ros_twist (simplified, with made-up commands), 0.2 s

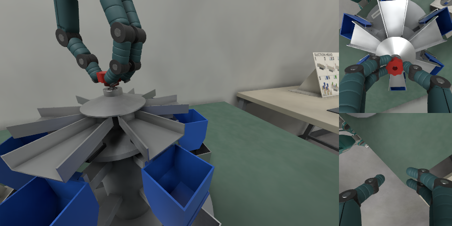R 297 -406 388, 0 0 -100, 79 -61 0, 38, tips 0 -28 146, 12 27 147, -12 27 147. L 386 -1 293, 0 -3 -100, 58 81 -2, 19, tips 0 20 145, 12 -15 146, -12 -18 147. Base. Head -18 26. Camera 195 -28 314, 86 -28 -44, -31 -95 0

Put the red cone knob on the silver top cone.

right_twist: {linear: {x: 0.000, y: 0.000, z: 0.000}, angular: {x: 0.00, y: 0.00, z: 0.00}}
right_gripper: {position: 0.038}
right_thumb: {thumb_x: 0.000, thumb_y: 0.000, thumb_z: 0.000}
right_index: {index_x: 0.000, index_y: 0.000, index_z: 0.000}
right_middle: {middle_x: 0.000, middle_y: 0.000, middle_z: 0.000}
left_twist: {linear: {x: 0.003, y: -0.001, z: 0.000}, angular: {x: -0.01, y: 0.00, z: -2.12}}
left_gripper: {position: 0.004}
left_thumb: {thumb_x: 0.000, thumb_y: 0.000, thumb_z: 0.000}
left_index: {index_x: 0.000, index_y: 0.000, index_z: 0.000}
left_middle: {middle_x: 0.000, middle_y: 0.000, middle_z: 0.000}
cmd_vel: {linear: {x: 0.000, y: 0.000}, angular: {z: 0.00}}
head: {pan: 0.00, tilt: 0.00}
